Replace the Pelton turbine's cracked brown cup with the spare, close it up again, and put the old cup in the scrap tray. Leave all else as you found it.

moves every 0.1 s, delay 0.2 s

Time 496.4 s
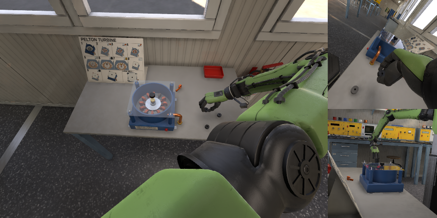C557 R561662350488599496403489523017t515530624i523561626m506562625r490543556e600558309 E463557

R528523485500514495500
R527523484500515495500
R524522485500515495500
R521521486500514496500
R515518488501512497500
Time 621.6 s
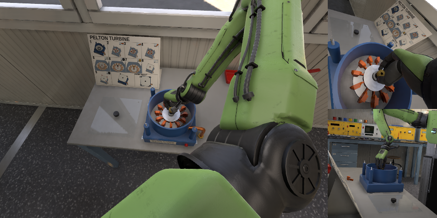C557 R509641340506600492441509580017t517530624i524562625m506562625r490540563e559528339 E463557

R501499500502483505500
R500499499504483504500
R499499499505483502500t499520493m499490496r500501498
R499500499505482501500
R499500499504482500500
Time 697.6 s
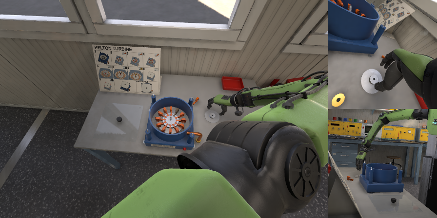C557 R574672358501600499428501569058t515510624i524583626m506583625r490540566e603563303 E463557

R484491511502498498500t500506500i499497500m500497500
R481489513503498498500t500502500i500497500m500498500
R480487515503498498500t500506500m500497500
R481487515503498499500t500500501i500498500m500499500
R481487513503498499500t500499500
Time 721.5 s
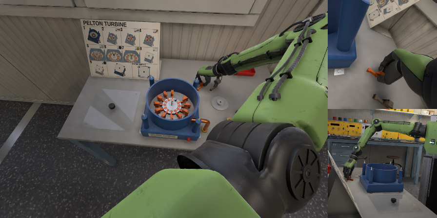C557 R555648388509599508431501573012t515534625i524562625m506560625r490540566e587544325 E463557

Rt499500500i500495500m501500500
Rt500505498i499499499m500498499
Rt501513495i499497498m500495497r500500498
Rt502519493i499495498m499492496r500500497
Ri499492498m499491496
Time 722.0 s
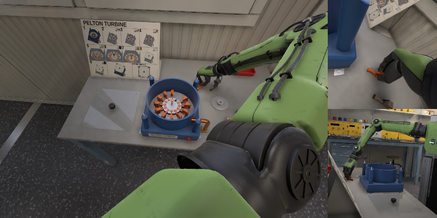C557 R555648389509599508431501573008t515536624i524560625m506559625r490540565e587544325 E463557

Ri498491497r500500497
R500497500t501515495i498492497r500500497
R500492500t501511497i499494498m500494498e501493499
R500486500r500501497e501487499
R500480499t501512496e501482499
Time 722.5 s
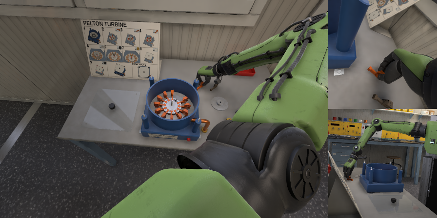C557 R555648389509599508431501573007t516537624i523560625m506558625r490540560e587544325 E463557

R500474499r500501497e501478499
R500471499e501477499
R500472499e501477499
R500473498m500494497r500501499e500478500
R500473498e500478500
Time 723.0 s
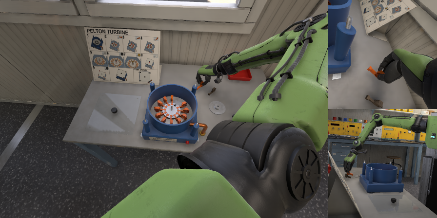C557 R555647389508599508431500572007t516537624i524560625m506558626r490542557e587544324 E463557

R501474497e501478499
R501474497e501478499
R501474497e501478499
R500473498e500477500
R500474498e500478500
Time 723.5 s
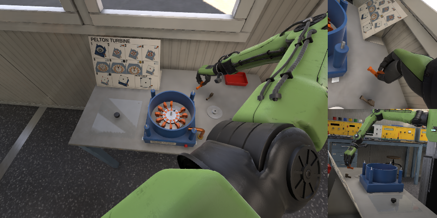C557 R555647389508599508431500572007t516537624i524560625m506558625r490543556e587544324 E463557

R500474497e501478499
R501477497e501478499
R501482498e501480499
R500490498
hold
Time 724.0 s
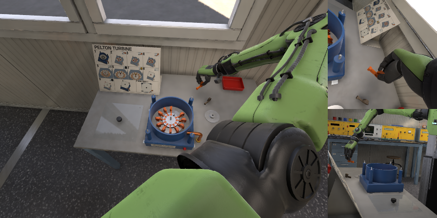C557 R555648389509599508431500573007t516537624i524560625m506558625r490543556e587544325 E463557

hold
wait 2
R500499500
R499499500
R496499499
R493498498501499501500
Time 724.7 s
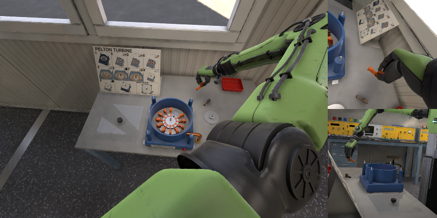C557 R555648388509599508431501573007t516537624i524560625m506558625r490543556e587544325 E463557

R490498497
R487497496501498501500
R483496495501497501500
R481495495501497502500
R481495494500497502500
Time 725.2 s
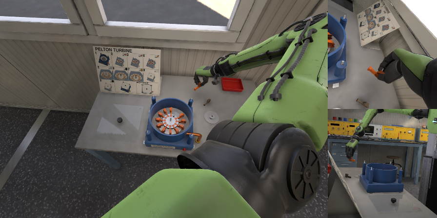C557 R550647387507599509430499571007t516537624i524560625m506558625r490543556e587544325 E463557

R481495494500497502500
R482495493501497502500
R482495493501497502500
R482494491500497502500
R482494491500497501500
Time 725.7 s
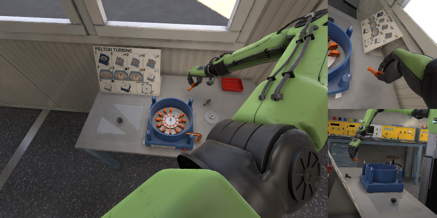C557 R540644384504599511426495567007t516537624i524560625m506558625r490543556e587542325 E463557

R482495491501497501500
R482495490501497501500
R484495491500497502500
R485495491500496502500
R485495490500497501500
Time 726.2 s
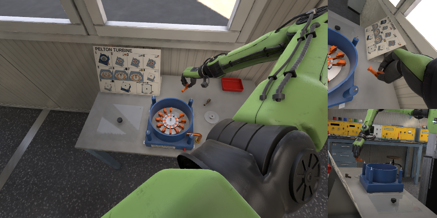C557 R531642380501599512423494563007t516537624i524560625m506558625r490543556e586541326 E463557

R485496489500497501500t500511496r500501499
R486497488500497501500
R488498486500497500500
R489498486500497500500
R489499485500497500500
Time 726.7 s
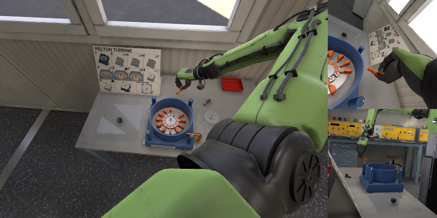C557 R523640374498599512419492558007t516537624i524560625m506558625r490543555e585539326 E463557

R489499485500497500500
R490500485500497499500
R492502485500497499500
R495504484499497498500
R497506483499497498500
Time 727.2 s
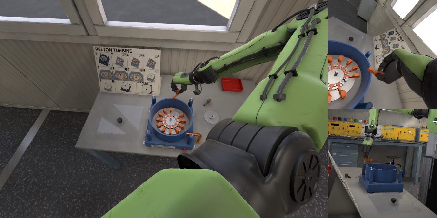C557 R518640366499599512416493554007t516537624i524560625m506558625r490544555e584539327 E463557

R499507483499498497500
R501508484499499497500
R503507486499499496500
R503507489499499497500
R503506492499499498500
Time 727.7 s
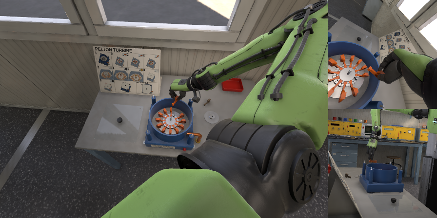C557 R517643357503599510414497551007t516537624i524560625m506558625r490544555e584539327 E463557

R502504495500500498500
R502502497
hold
hold
hold
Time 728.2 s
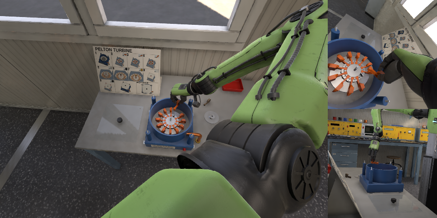C557 R519645354507599510414501550007t516537624i524560625m506558625r490544555e584540327 E463557

R500502500
R500508500e499508501
R499517500e499515501
R499524500e499522501
R499528501e500524500
R499528501e500523500
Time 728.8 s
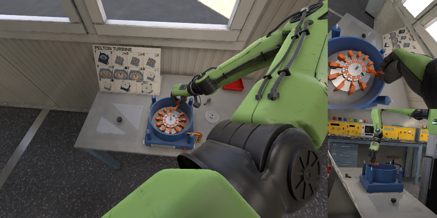C557 R519645354507599510413501550007t516537624i524560625m506558625r490544555e584540328 E463557

R498525500e500523500
R498519500e500521500
R498510501
hold
hold
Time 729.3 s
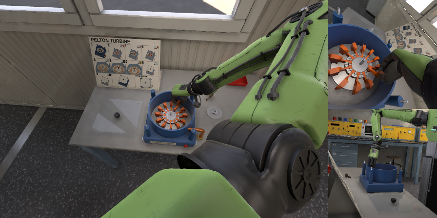C557 R519645354507599510414501550007t516537624i524560625m506558625r490544555e583540328 E463557

R500500499
hold
hold
hold
R500501499
hold
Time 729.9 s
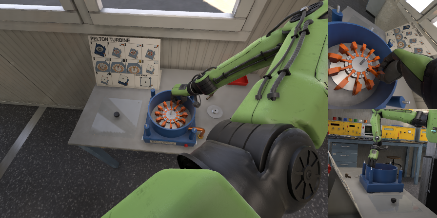C557 R519645354507599510413501550007t516537624i524560625m506558625r490544555e583540327 E463557

hold
hold
R500501500
R500504500
R500507500
R500506500
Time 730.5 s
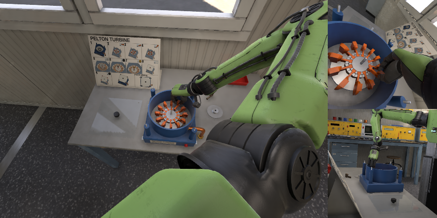C557 R519646354507599510413501550007t516537624i524560625m506558625r490544555e584540327 E463557

R500502500t501510497
hold
hold
R500499500
R500496500e500496500
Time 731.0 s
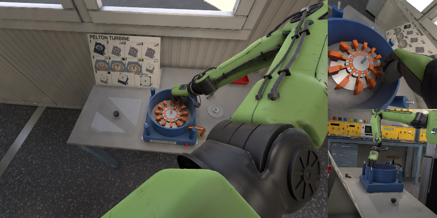C557 R519645354507599510413501550008t516536624i524560625m506558625r490544555e584540327 E463557

R500493500e500493500
hold
hold
R500500500
hold
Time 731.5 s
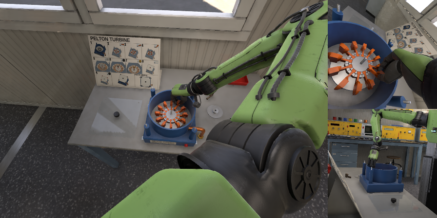C557 R519645354507599510413501550008t516536624i524560625m506558625r490544555e584540327 E463557

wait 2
R500501499
R500504499
R500505500
R500503500
R500501500
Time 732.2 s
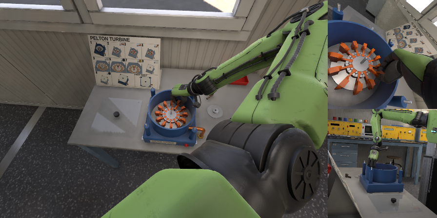C557 R519646354507599510413501550008t516536624i524560625m506558625r490544555e584540327 E463557

hold
hold
R500500500
R499500501
hold
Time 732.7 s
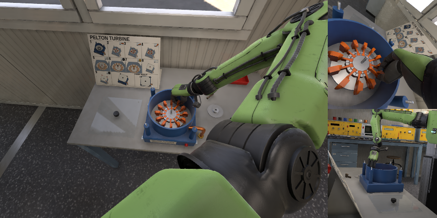C557 R519646354507599510413501550008t516536624i524560625m506558625r490544555e584540327 E463557

hold
hold
R500500500
R500502500
R500503500
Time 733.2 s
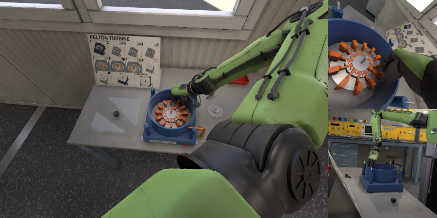C557 R519645354507599510413501550008t516536624i524560625m506558625r490544555e583540328 E463557

hold
hold
hold
R500502500t499510497i499493498
R500506500e500506500
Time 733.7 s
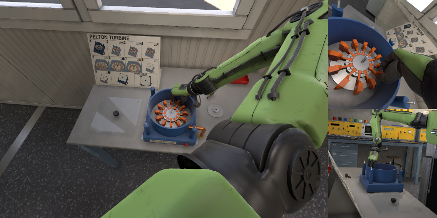C557 R519645354507599510413501550008t516536624i524560625m506558625r490544555e583540327 E463557

R500508500e500508500
R500506500
hold
Rt500513496
Rt501515495i498493497m500494497
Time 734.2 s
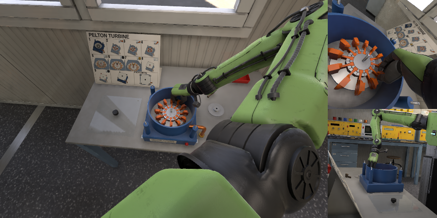C557 R519645355507599510414501550007t515536625i524559625m506557625r490544555e583540328 E463557

Rt501517495m500493497
hold
Rt501516494i499492497m499493497
R500502500
hold
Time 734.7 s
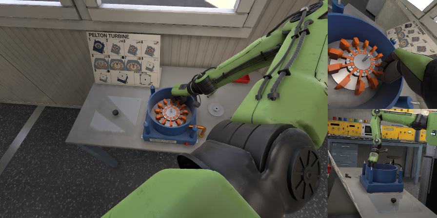C557 R519645355507599510413501550007t515536625i524559625m507558625r490544555e583540328 E463557

R500502500
hold
hold
R501501500
R501499500
R501497500
